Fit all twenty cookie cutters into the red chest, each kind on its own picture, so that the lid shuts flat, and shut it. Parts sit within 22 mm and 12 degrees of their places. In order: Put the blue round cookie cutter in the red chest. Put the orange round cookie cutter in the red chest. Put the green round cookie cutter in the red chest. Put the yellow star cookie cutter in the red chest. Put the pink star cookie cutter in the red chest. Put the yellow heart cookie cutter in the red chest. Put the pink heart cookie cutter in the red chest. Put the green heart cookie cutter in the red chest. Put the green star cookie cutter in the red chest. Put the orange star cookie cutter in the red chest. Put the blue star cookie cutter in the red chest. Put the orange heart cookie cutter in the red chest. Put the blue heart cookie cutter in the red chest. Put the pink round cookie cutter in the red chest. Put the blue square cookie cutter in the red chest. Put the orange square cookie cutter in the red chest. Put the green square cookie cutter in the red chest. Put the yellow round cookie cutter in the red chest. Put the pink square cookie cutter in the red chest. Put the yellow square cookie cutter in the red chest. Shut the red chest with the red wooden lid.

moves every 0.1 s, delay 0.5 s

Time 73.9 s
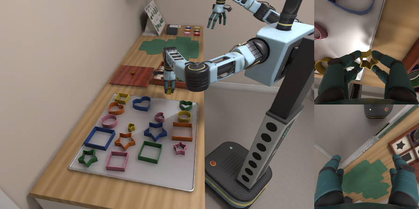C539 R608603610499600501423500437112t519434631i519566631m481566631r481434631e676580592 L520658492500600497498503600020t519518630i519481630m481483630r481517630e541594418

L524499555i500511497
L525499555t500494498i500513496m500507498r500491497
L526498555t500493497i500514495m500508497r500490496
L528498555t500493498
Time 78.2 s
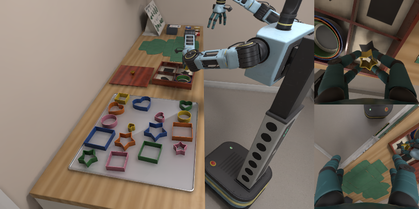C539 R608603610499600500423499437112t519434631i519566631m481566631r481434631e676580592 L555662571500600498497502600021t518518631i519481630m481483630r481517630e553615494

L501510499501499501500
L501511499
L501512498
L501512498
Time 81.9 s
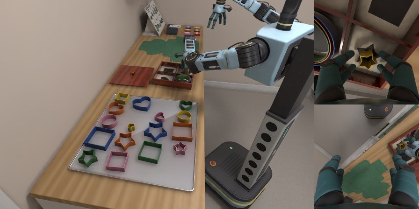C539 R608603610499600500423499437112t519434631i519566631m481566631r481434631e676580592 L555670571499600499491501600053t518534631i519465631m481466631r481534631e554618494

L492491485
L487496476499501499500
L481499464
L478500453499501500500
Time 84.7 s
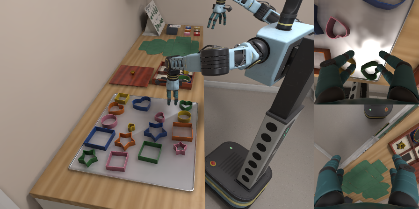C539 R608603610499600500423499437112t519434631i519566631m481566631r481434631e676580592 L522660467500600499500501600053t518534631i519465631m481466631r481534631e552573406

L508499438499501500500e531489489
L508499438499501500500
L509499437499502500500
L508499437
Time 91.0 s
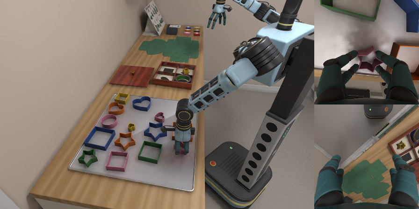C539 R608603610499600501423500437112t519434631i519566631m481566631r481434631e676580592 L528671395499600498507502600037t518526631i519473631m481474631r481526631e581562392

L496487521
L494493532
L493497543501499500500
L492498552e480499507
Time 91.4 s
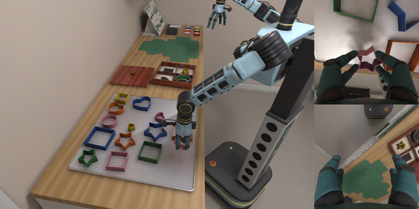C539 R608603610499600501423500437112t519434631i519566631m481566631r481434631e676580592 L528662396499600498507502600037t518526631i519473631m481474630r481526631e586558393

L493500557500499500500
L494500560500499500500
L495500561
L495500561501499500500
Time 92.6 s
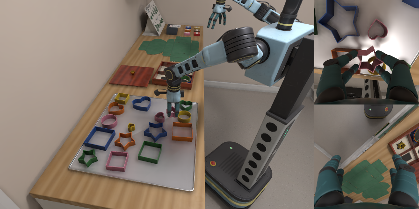C539 R608603610499600501423500437112t519434631i519566631m481566631r481434631e676580592 L521658444500600497505503600037t519526631i519473631m481474630r481526631e567557402

L507500558
L508499559
L511498559501499501500
L513497560e479572542
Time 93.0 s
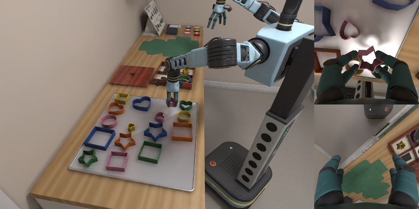C539 R608603610499600501423500437112t519434631i519566631m481566631r481434631e676580592 L522658465500600497504503600037t519526631i519473631m481474630r481526631e556565405

L514497559501498501500m500508499
L515498560
L516499559
L518499559500499501500
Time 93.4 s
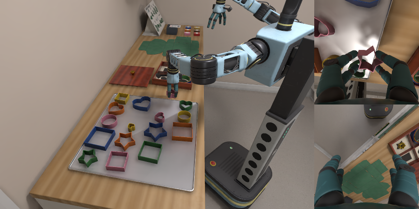C539 R608603610499600501423500437112t519434631i519566631m481566631r481434631e676580592 L524658485500600498502502600037t519526631i519473631m481474630r481526631e545584412

L519499558
L521499557t500496499i500508498m500507498r500492498
L523500556e504510558
L524500556501499500500e505502557
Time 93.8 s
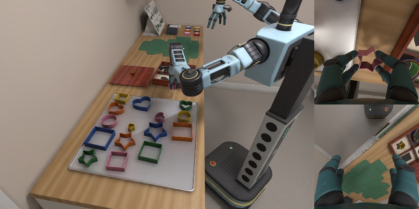C539 R608603610499600501423500437112t519434631i519566631m481566631r481434631e676580592 L528658506500600498500502600037t519526631i519473631m481474631r481526631e538607428

L525499556
L525499556
L526499556501499501500t500495499i500509498m500508498r500491498
L526499554
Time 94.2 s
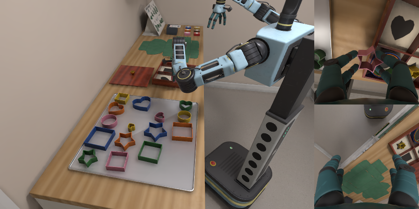C539 R608603610499600501423500437112t519434631i519566631m481566631r481434631e676580592 L534657526500600498499502600037t519526631i519473631m481474631r481526631e538617449

L527500552
L526500546
L523500539501499500500
L517501529
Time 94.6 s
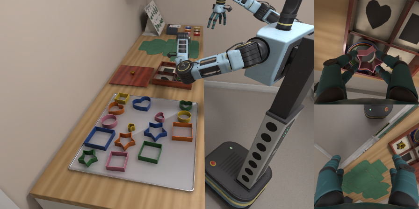C539 R608603610499600501423500437112t519434631i519566631m481566631r481434631e676580592 L542657546500600497498503600037t519526631i519473631m481474631r481526631e540618469

L512503519
L506503510
L503503504
L501503501
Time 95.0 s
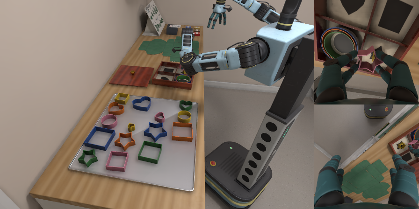C539 R608603610499600500423499437112t519434631i519566631m481566631r481434631e676580592 L551657563500600497497503600036t519526631i519473631m481474631r481526631e547616487

L501505499
L501507498501500500500
L500508498
L500507498
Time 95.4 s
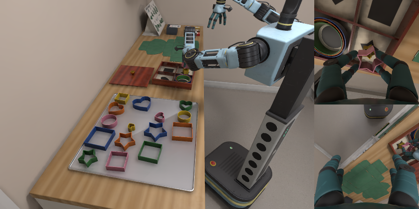C539 R609603610499600500423499437112t519434631i519566631m481566631r481434631e676580592 L555658570500600497496503600036t519526631i519473631m481474631r481526631e552614495

L500505499
hold
hold
hold
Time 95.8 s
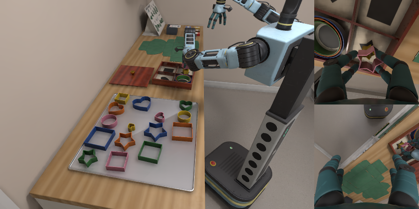C539 R609603610499600500423499437112t519434631i519566631m481566631r481434631e676580592 L555660571500600498496502600036t519526631i519473631m481474631r481526631e553615495

hold
hold
L500499498
L500499497
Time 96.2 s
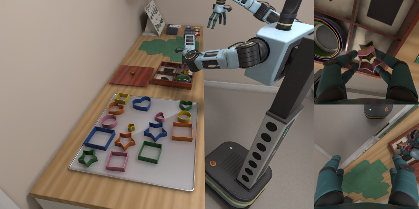C539 R608603610499600500423499437112t519434631i519566631m481566631r481434631e676580592 L555662571500600498496502600036t519526631i519473631m481474631r481526631e553616494

hold
hold
hold
hold
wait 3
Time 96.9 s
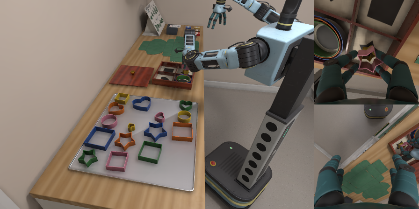C539 R608603610499600500423499437112t519434631i519566631m481566631r481434631e676580592 L555662570500600498496502600036t519526631i519473631m481474631r481526631e553616494

hold
L501500499500504500500
L501501499500507500500i501508499m501508499r501491498
L501503499500507500500i501508499m501508499r501491498
L500505498500506500500i501509498m501508498r501491498
L500506498i501509498m501508498r501491498
L499508498i501508498m501507498r501492498
L500510499t500496499i501507498m501506498r501492498
L501511499i501507498m501506498r501492498
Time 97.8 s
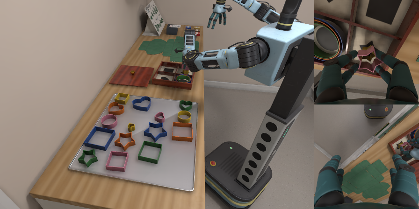C539 R608603610499600500423499437112t519434631i519566631m481566631r481434631e676580592 L555662570500600498501502600037t519526631i519473631m481474631r481526631e553616494

L501511499i501507498m501507498r501492498
L501511499t499495499i501509498m501508498r501491498
L501510499i501510498m501509498r501490498
L501508499i501510498m501509498r501490498
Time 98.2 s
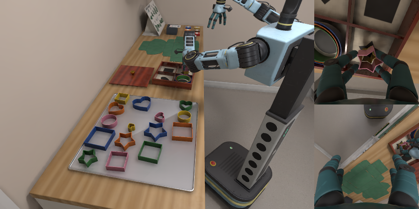C539 R608603610499600500423499437112t519434631i519566631m481566631r481434631e676580592 L555665570500600498505502600036t519526631i519473631m481474631r481526631e553616494

L501506499i501510498m501509498r501490498
L500504499i501510498m501509498r501490498
Lt500495499i501509498m501509498r501490498
L500501498i501509498m501509498r501491498
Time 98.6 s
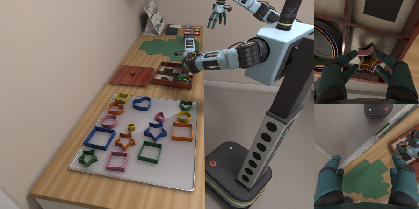C539 R608603610499600500423499437112t519434631i519566631m481566631r481434631e676580592 L555669570500600498505502600036t518526630i519473631m481474631r481526631e553618494

Li501509498m501509498r501491498
Li501509498m501509498r501491498
Li501509498m501509498r501491498
Li501509498m501509498r501491498
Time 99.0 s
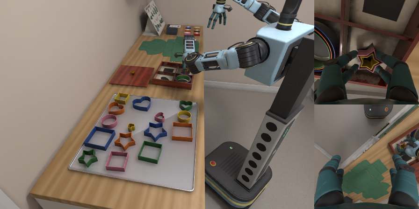C539 R609603610499600500423499437112t519434631i519566631m481566631r481434631e676580592 L555671570500600498505502600036t518526630i519473631m481474631r481526631e554618494

Li501509498m501509498r501491498
Li501509498m501509498r501491498
Li501509498m501509498r501491498
Li501509498m501509498r501491497
Li501509498m501509498r501491497
Lt500497499i501505499m501505499r501495499
Lt500499500i500501500m500501500r500499500
Lt500502500i500498500m500498500r500502500
Lt500502500i500498500m500498500r500502500
Li500498500m500498500
hold
Lt500506500i500495500m500495500r500506500
Lm500495500
Lm500495500
hold
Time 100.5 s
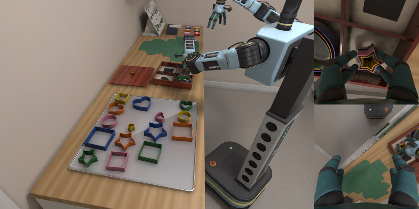C539 R608603610499600500423499437112t519434631i519566631m481566631r481434631e676580592 L555671570500600498505502600041t518528630i519471631m481472631r481528631e554618494

hold
Lt500501501
hold
hold
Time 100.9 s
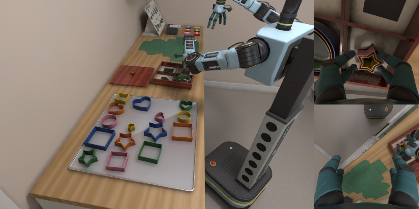C539 R608603610499600500423499437112t519434631i519566631m481566631r481434631e676580592 L555671570500600498505502600050t518533630i519467631m481468631r481533631e554618494

L501497499
L501495499
L500488499
L500482498
L500476498
L500474498m500500501r500500501
L499478497t500496499i500506500m500506500r500494500
L498484494t500495499i500504500m500505500r500495500
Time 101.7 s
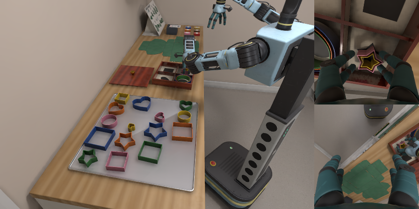C539 R608603610499600500423499437112t519434631i519566631m481566631r481434631e676580592 L555671570500600498505502600052t518535631i519466631m481466631r481534631e554618494

L494491487500499500500t500495500i500504500m500505500
L489496480500497500500t500497500i500504500m500505500r500496500e491506485
L483499470500496500500t500496500i500504500r500496500
L478499462500495500500i500504500m500504500r500496500
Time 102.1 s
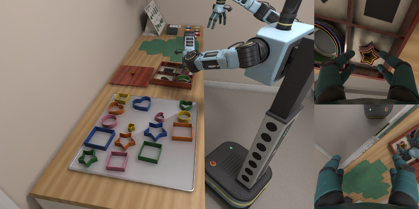C539 R608603610499600500423499437112t519434631i519566631m481566631r481434631e676580592 L555664570500600498505502600052t518535631i519466631m481466631r481534631e552616494

L474499454500495500500t500494499i500509498m500509498r500490498
L471499450499494500500t500498500i500501500m500501500r500499500
L470499448499494500500t500496500i500505499m500506499r500494499
L469498448499493500500t500499501i500500501m500499501r500501501
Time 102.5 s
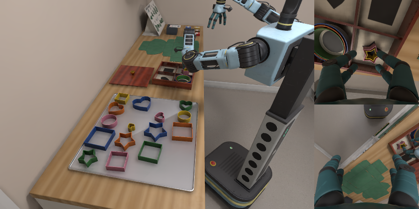C539 R609603610499600500423499437112t519434631i519566631m481566631r481434631e676580592 L553660567500600499504502600042t518529631i519471631m481471631r481529631e550616491

L469499448499493500500t500497499i500505499m500505499r500495499
L468500448499493499500t500501500i500498501m500499501r500502501
L468500448499494499500t500500501i500499501m500498501
L468500448499494500500t500501501i500498501r500502501
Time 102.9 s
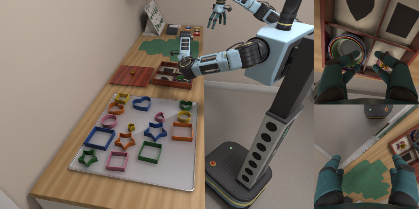C539 R608603610499600500423499437112t519434631i519566631m481566631r481434631e676580592 L545659553499600499498501600031t518524630i519477630m481478630r481522630e543618477

L468499448499494500500
L468500448499493500500
L469500448499493500500
L470499448500494500500
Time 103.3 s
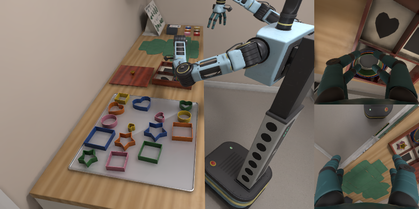C539 R608603610499600500423499437112t519434631i519566631m481566631r481434631e676580592 L534659535499600499490501599027t518522630i519479630m481480630r481521630e538617459

L470499449500494500500
L470499449500494500500
L470499449499493500500
L471499448499493500500
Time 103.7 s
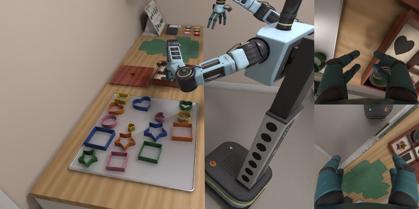C539 R608603610499600500423499437112t519434631i519566631m481566631r481434631e676580592 L523659517500600499482501598029t518523631i519477631m481477631r481523631e536612442

L471498448499493500500
L470498448500494500500
L471498448500494501500
L471498448500494501500
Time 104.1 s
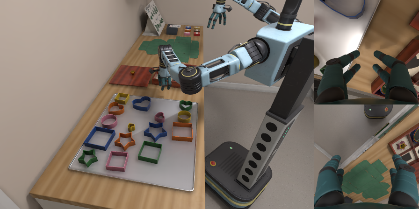C539 R608603610499600500423499437112t519434631i519566631m481566631r481434631e676580592 L512660500500600499475501597030t518523631i519477631m481477631r481523631e538604427

L471498449499493501500
L470497450499493500500
L470497450500493500500
L471498449500494500500
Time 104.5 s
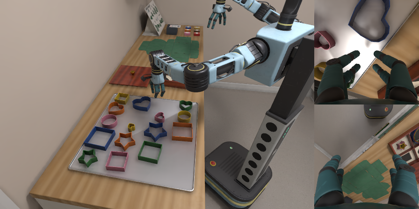C539 R608603610499600500423499437112t519434631i519566631m481566631r481434631e676580592 L501660482501600498467502594030t518523631i519477631m481477631r481523631e541594417

L470498448500494501500
L470498449499494501500
L471500452499494501500
L474502457499494501500
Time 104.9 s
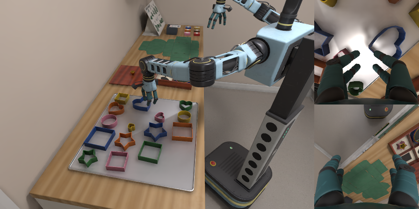C539 R608603610499600500423499437112t519434631i519566631m481566631r481434631e676580592 L491659464501600498460502592030t518523631i519477631m481477631r481523631e544586413

L478507464499495501500
L483511471499496501500
L490515481
L495516488
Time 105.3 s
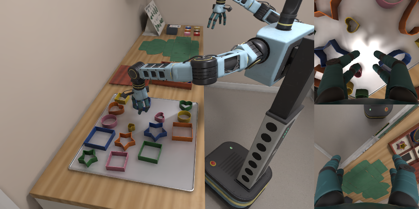C539 R608603610499600500423499437112t519434631i519566631m481566631r481434631e676580592 L480659447501600499453501588030t518523631i519477631m481477631r481523631e545584412

L499512495
L501508498
hold
hold
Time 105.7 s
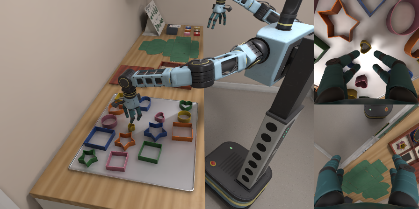C539 R608603610499600500423499437112t519434631i519566631m481566631r481434631e676580592 L471661433501600499448502585030t518523631i519477631m481477631r481523631e543589414

hold
hold
hold
hold
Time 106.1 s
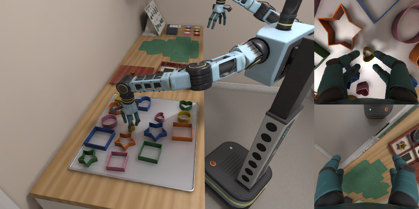C539 R608603610499600500423499437112t519434631i519566631m481566631r481434631e676580592 L469666430501600498447502585030t518523631i519477631m481477631r481523631e542592415

L503499501
hold
hold
L502498500
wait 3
